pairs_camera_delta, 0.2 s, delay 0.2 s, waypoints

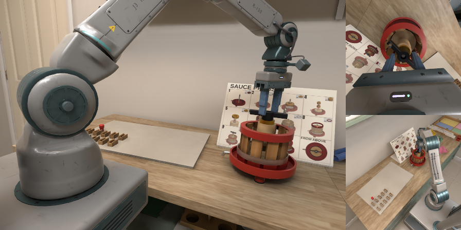R 306 -14 654, -4 97 25, -89 8 -45, 46. Base. Camera 344, 4 -97 -24

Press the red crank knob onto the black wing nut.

position x=-4 y=-24 z=-6 rotation rx=+0.0 ry=-0.1 rz=+0.0 | base forward=+0 left=+0 turn_left=+0.0
